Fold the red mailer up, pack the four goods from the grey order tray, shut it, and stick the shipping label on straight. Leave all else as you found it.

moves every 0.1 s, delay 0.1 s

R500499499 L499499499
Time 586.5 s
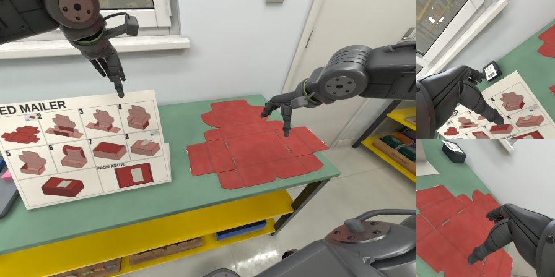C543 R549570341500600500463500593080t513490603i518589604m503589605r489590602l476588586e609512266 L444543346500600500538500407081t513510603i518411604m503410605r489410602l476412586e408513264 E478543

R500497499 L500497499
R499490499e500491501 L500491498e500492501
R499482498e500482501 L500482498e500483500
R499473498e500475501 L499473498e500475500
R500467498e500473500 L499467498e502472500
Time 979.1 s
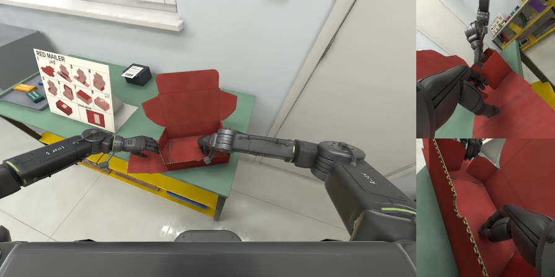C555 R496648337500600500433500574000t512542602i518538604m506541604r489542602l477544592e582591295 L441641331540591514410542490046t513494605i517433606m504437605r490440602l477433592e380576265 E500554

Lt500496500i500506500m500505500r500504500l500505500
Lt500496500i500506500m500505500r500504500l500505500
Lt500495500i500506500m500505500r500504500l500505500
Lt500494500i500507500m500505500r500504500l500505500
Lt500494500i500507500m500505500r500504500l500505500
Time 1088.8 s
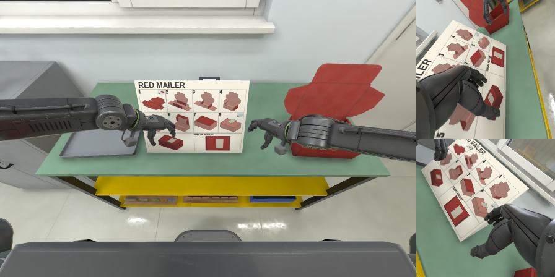C555 R543614331483598510455483588064t513501604i517578605m503578605r489578602l476580590e622552268 L459614331500600500418500443062t512498605i517423605m503424606r489423602l477422591e383544279 E500554

B501569499
B501567499
B500565500
B500562500
B501558499
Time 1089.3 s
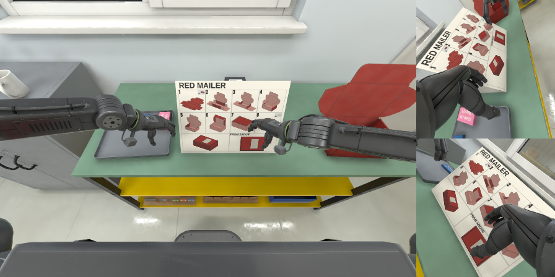C555 R544614331483598510455483588064t513501604i517578605m503578605r489578602l476580590e622552267 L460614331500600500418500443062t512498605i517423605m503424606r489423602l477422591e383544279 E500554

B501554499
B500550500
B500545500
B500540500
B500534500
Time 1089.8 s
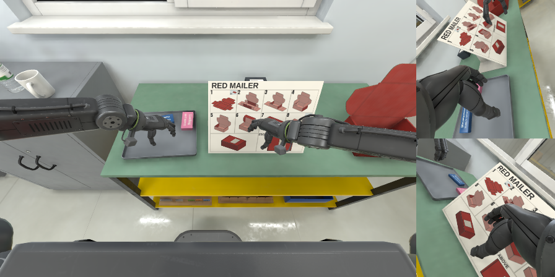C555 R544614331483598510455483588064t513501604i517578605m503578605r489578602l476580590e623552267 L460615331500600500418500443062t512498605i517423605m503424606r489423602l477422591e384544279 E500554

B501528499
B501522499
B500516500
B500509500
hold
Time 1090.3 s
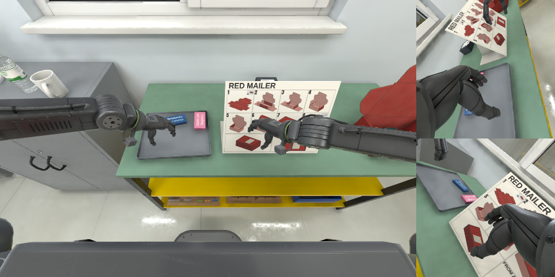C555 R544614331483598510455483588064t513501604i517578605m503578605r489578602l476580590e623552267 L460615331500600500418500443062t512498605i517423605m503424606r489423602l477422591e384544279 E500554

hold
hold
hold
hold
hold
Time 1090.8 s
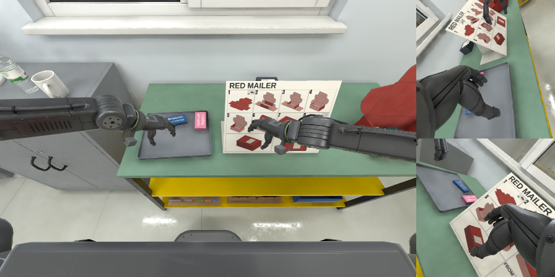C555 R543614331483598510455483588064t513501604i517578605m503578605r489578602l476580590e622552267 L459614331500600500418500443062t512498605i517423605m503424606r489423602l477422591e383544279 E500554

B501505496
B503517488
B506532479
B509544471
B511552464
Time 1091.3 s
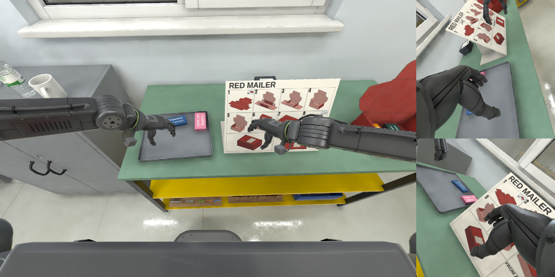C555 R542614331482598510455483588064t513501604i517578605m503578605r489578602l476580590e620552268 L458614332499600500418500443062t512498605i517423605m503424606r489423602l477422591e381544279 E500554

B511557461
B511557461
B511551465
B509542471
B506530480
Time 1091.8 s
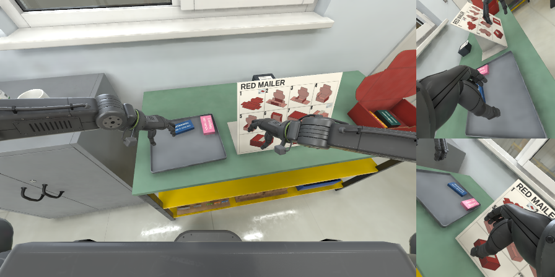C555 R544614331483598510455483588064t513501604i517578605m503578605r489578602l476580590e623552268 L460614332500600500418500443062t512498605i517423605m503424606r489423602l477422591e384544279 E500554

B503515490
hold
hold
hold
hold
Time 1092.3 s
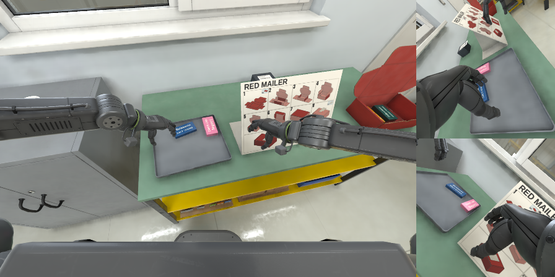C555 R544614331483598510455483588064t513501604i517578605m503578605r489578602l476580590e622552267 L460614331500600500418500443062t512498605i517423605m503424606r489423602l477422591e383544279 E500554

hold
hold
hold
hold
L512504509501503500500t500501500i500499500m500499500r500499500l500499499
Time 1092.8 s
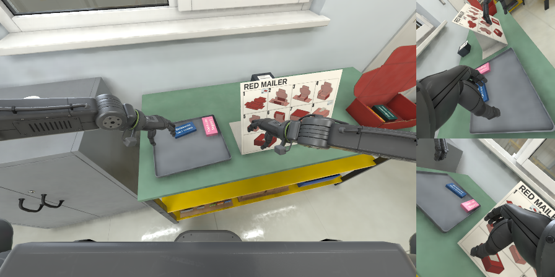C555 R544614331483598510455483588064t513501604i517578605m503578605r489578602l476580590e622552267 L459614331500600500418500443062t512498605i517423605m503424606r489423602l477422591e383544279 E500554

L522510519501506500500
L530513527501508501500
L533514529501509501500t500501500r500499500
L533513529502509501500
L532514529502509500500
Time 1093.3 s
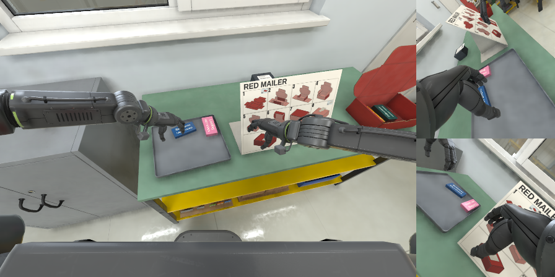C555 R544614331483598510455483588064t513501604i517578605m503578605r489578602l476580590e622552267 L468618339499600501414500450063t512499605i517423605m503423606r489422602l477424591e392545289 E500554

L532514529502509500500
L532514529502509500500
L532513529502509500500
L532513529502509500500e538520522
L532514530503509500500
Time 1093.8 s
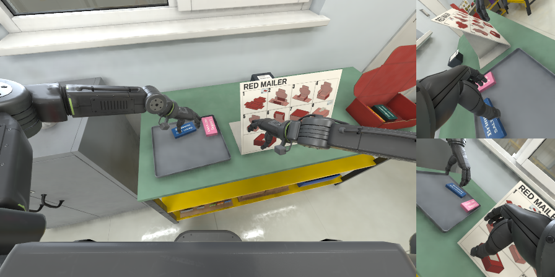C555 R543614331483598510455483588064t513501604i517578605m503578605r489578602l476580590e622552267 L481624352498600503408499462064t512499605i517422605m503423606r489422602l477424591e406552301 E500554

L532516530503509501500
L530518531503508500500
L528520531502507500500
L526521531502506500500
L524522528502505500500
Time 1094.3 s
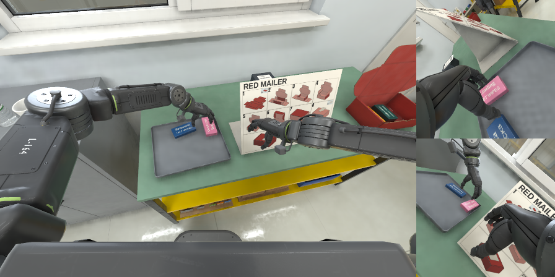C555 R543614331483598510455483588064t513501604i517578605m503578605r489578602l476580590e622552267 L494631365498600505404500474064t512499605i517422605m503423606r489422602l477424591e424562309 E500554

L517522519
L509521509
L503518502
L500513499
hold
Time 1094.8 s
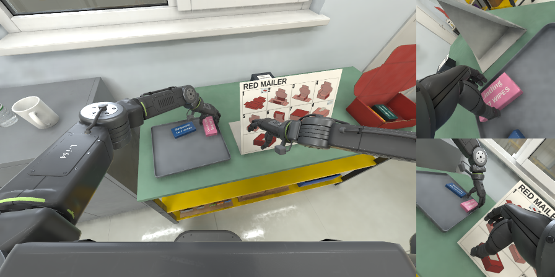C555 R543614331483598510455483588064t513501604i517578605m503578605r489578602l476580590e622552267 L501641373498600506402500478064t512499605i517422605m503423606r489422602l477424591e440572309 E500554

L499503499
hold
hold
hold
hold
L497501497
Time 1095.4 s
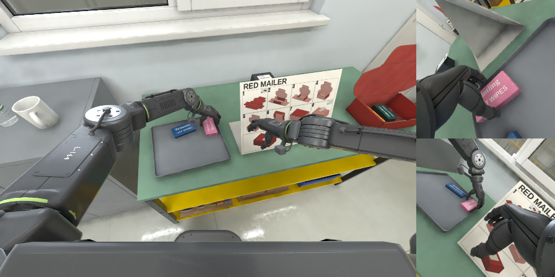C555 R543614331483598510455483588064t513501604i517578605m503578605r489578602l476580590e622552267 L501643373499600507402500478064t512499605i517422605m503423606r489422602l477424591e441574309 E500554

L495502496
L493504496
L493505496i501502500
L493506496
L493507497i502506501
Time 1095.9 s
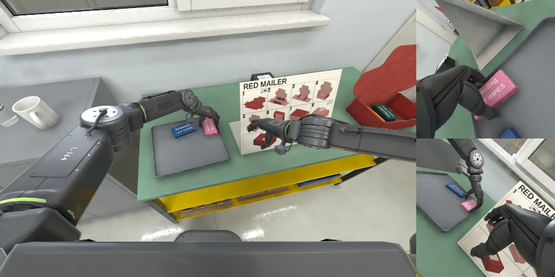C555 R543614331483598510455483588064t513501604i517578605m503578605r489578602l476580590e622552267 L500643373499600507403501478067t512499605i517417604m503423606r489422602l477424591e438574309 E500554

L494508497i502509502
L496509498i502512502
Li502514502
Li502517502
L497508498i502518502
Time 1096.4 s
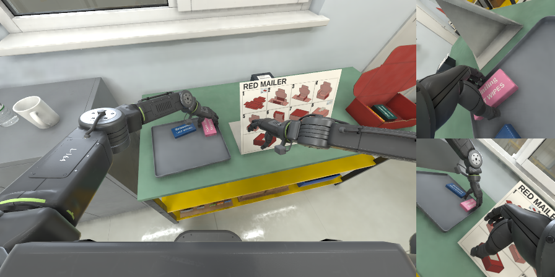C555 R543614331483598511455483588064t513501604i517578605m503578605r489578602l476580590e622552268 L499644373501600507403503478069t512499605i517413603m503423606r489422602l477424591e437575309 E500554

Li502520502
Li502521502
Li502523502
L497506497i501524502
L497502497i501526502
L497499497i501527502e502492503
L498494498i500506500
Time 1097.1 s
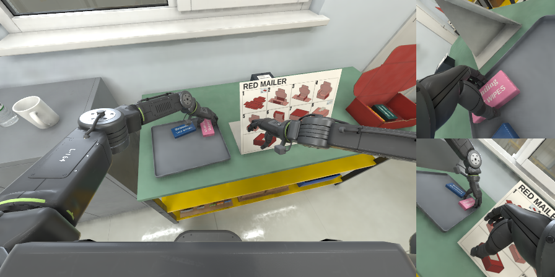C555 R543614331483598510455483588064t513501604i517578605m503578605r489578602l476580590e622552267 L498645372500600507403502478059t512500604i518434606m503423606r489422602l477423591e437575308 E500554

L498492497i500494500
L497495497i499491500
L497498498t501497500i499490499
L497502499t500499500i499492499
L498504499
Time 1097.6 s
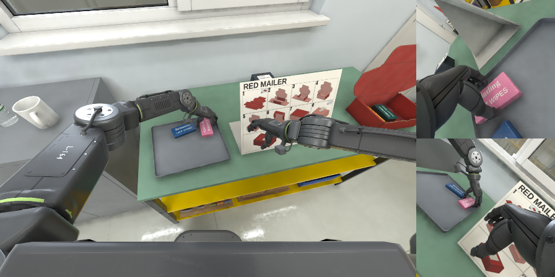C555 R543614331483598510455483588064t513501604i517578605m503578605r489578602l476580590e622552267 L498643372498600507402500478062t513499604i518426606m503423606r489422602l477423591e436573309 E500554

L499506498
L499505498
L499505498
L499503499
hold
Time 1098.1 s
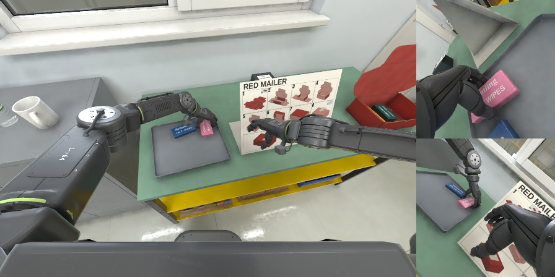C555 R543614331483598510455483588064t513501604i517578605m503578605r489578602l476580590e622552267 L497646372498600507402500478064t513499604i517423605m503423606r489422602l477423591e437574309 E500554

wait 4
L499500498
hold
hold
L499499498
hold
hold
hold
Lt500495500i500506500m500504499r500505500l500505501
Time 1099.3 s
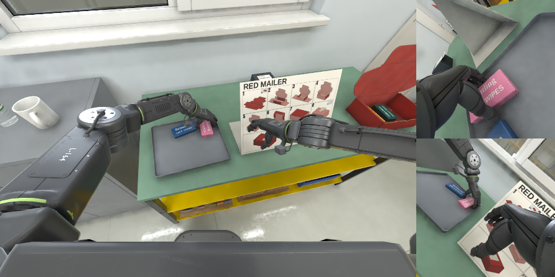C555 R543614331483598510455483588064t513501604i517578605m503578605r489578602l476580590e622552267 L497646371498600507402500478064t513499604i517423605m503423606r489422602l477423591e437575308 E500554

Ll500505501
Lt500495500i500506500m500505500r500505500l500505500
Lt500495500i500506500m500505500r500505500l499501499
Lt500499500i500502500m500505500r500505500l499499499
Li501500500m500505500r500505500l499494498
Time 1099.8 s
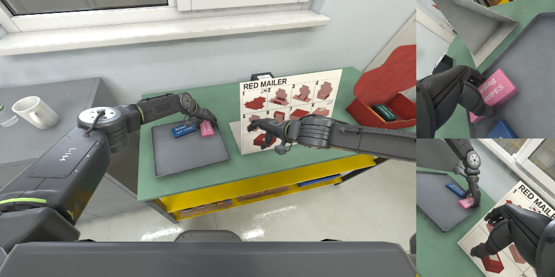C555 R543614331483598510455483588064t513501604i517578605m503578605r489578602l476580590e622552267 L497646372498600507402500478054t513495604i517429605m503429605r489428602l478431593e437575308 E500554

Lt500495500i500502500m501500500r500505500
Lt500484500i500507500m500501500r500501500
Lt501475497i500512499m500503499r500502500l499497499
Lt501474497i500512499m500505499
Li500513499m500507499r501503500
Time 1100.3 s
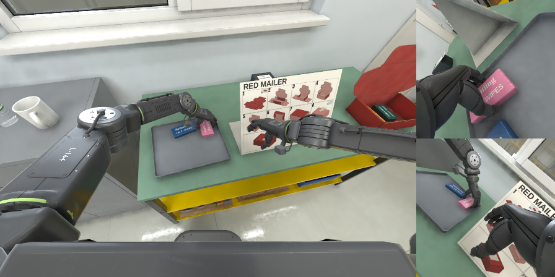C555 R543614331483598510455483588064t513501604i517578605m503578605r489578602l476580590e622552267 L497646372498600507402500478051t513493605i518430605m503429605r489430602l477428593e437575308 E500554

hold
Rt500499500m500501500r500501500 L500497499i499514498
L499490498
L498480497
L492468493500499500500
R497499499 L485462488500498500500
R490500500 L474463480500496500500e455467495
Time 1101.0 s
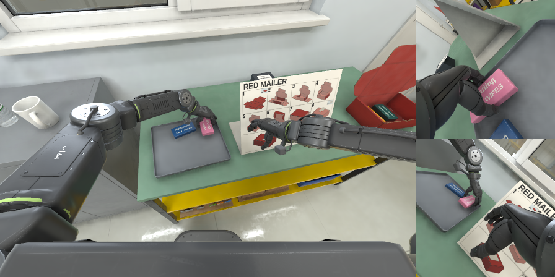C555 R543614331483598510455483588065t513500604i517578605m503579605r489579602l476580590e622552267 L497641371498600507403500478051t513493605i517430605m503430605r490430602l477429593e433571309 E500554

R479502501499500499500 L465469473499494499500
R465504503499500498500 L458473469498493499500
R453505504498500497500 L455475469498493499500
R445505505499500497500 L454476469498493500500t499476496i500513499e451475476
R442506505499501497500e457506553 L454478468498493500500
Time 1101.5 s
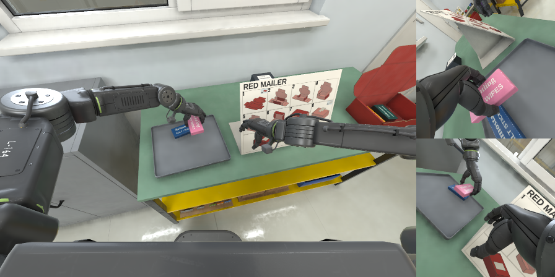C555 R534615332485598509455485588065t513500604i517578605m503579605r489579602l476580590e617554277 L483628361498600507405500470051t513493605i517430605m503430605r490430602l477428593e412558304 E500554

R446508511499501497500 L453481466498493500500
R450511518498501497500 L452484465498493500500
R453515524498501496500 L453487465499493500500
R454517528 L454486466499493500500
R454518530499501497500e446509531 L455486466499493500500
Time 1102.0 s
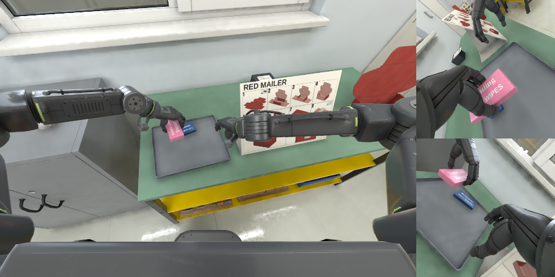C555 R512620338490599506455490589065t513500604i517578605m503579605r489579602l476580590e598557298 L463621348498600505408500460051t512493604i517430605m503429605r490429602l477428592e392550290 E500554

R454517530499501497500 L455485466498493500500
R454518531499501496500 L454487466498493500500
R454518532499501496500 L455488467498493500500
R455518531499501497500 L461491471499494500500
R456518530499501497500e439512509 L470493477499496500500
